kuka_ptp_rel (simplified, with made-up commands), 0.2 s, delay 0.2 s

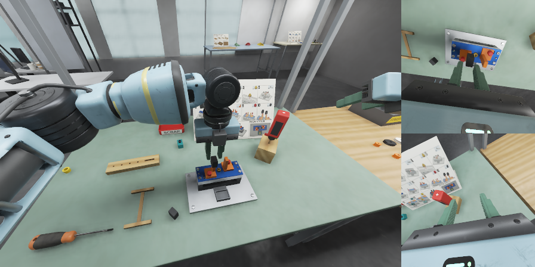R joints 143 79 -91 118 -107 79 -132, 523 -422 313, 71 -11 -70, -15 -99 0, 54. L joints 124 6 -87 85 100 -94 88, 466 -42 171, -4 -1 -100, 13 -99 0, 25. Torso joints 420. Base. Head 0 40. Camera 192 0 487, 76 0 -64, 0 -100 0

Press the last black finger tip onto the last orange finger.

R: PTP_REL {A1 0.02, A2 0.13, A3 0.02, A4 0.05, A5 0.03, A6 -0.02, A7 -0.06}
L: PTP_REL {A1 -1.24, A2 2.60, A3 0.87, A4 5.31, A5 -1.11, A6 -0.69, A7 -12.52}
L: GRIP(32.0)
